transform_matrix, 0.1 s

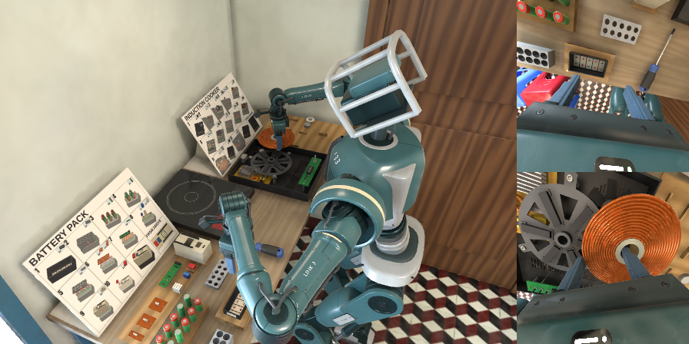R 461 -346 896, 0 0 -100, 51 -86 0, 67. L 312 312 970, 0 -1 -100, 1 -100 1, 80. Base. Camera -57 912 1856, 34 -69 -64, -91 -41 -4
right matrix: 0.862 0.506 0.003 0.461 0.506 -0.862 -0.002 -0.346 0.002 0.003 -1.000 0.896; gripper: 0.067
left matrix: 1.000 0.008 0.000 0.312 0.008 -1.000 -0.006 0.312 0.000 0.006 -1.000 0.970; gripper: 0.080
base: 0.000 0.000 0.000

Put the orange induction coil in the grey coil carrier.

right matrix: 0.861 0.508 0.002 0.450 0.508 -0.861 -0.001 -0.293 0.001 0.002 -1.000 0.896; gripper: 0.057
left matrix: 1.000 0.007 0.000 0.312 0.007 -1.000 -0.006 0.312 0.000 0.006 -1.000 0.970
